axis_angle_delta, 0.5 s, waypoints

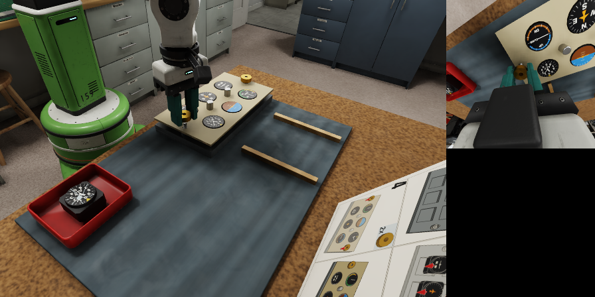R 731 -279 81, 0 0 -100, 32 95 0, 28. Camera 1037 -670 421, -35 66 -66, 87 50 4

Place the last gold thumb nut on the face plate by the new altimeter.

position: 0.0 0.0 -0.4; gripper: 0.0
